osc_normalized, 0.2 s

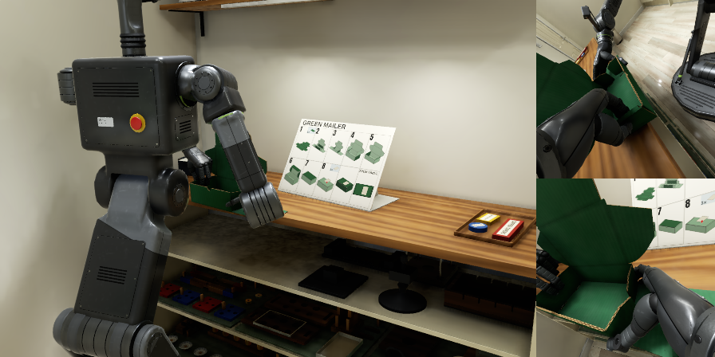R 380 -109 849, 26 77 -59, 95 -32 0, 96, tips 14 -21 116, 19 122 113, 4 120 118, -12 115 116, -28 117 92. L 437 86 877, 8 -3 -100, 34 94 0, 3, tips 15 -41 121, 22 -59 125, 5 -59 124, -10 -43 56, -22 -41 51. Base. Camera -1172 -860 1367, 89 37 -25, 38 -93 -3

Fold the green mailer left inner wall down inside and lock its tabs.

[-0.002, 0.002, 0.001, 0.000, 0.000, 0.000, -1.00, 0.000, 0.000, 0.000, 0.006, 0.003, -0.004, 0.000, 0.000, 0.000, 0.000, 0.000, 0.000, 0.000, 0.000, 0.000, 0.003, -0.001, -0.053, -0.082, 0.028, -0.001, 1.00, -0.007, 0.054, 0.031, 0.006, -0.035, 0.014, 0.001, -0.027, 0.014, 0.000, 0.000, 0.000, 0.000, 0.000, 0.000, 0.000, 0.000, 0.000]
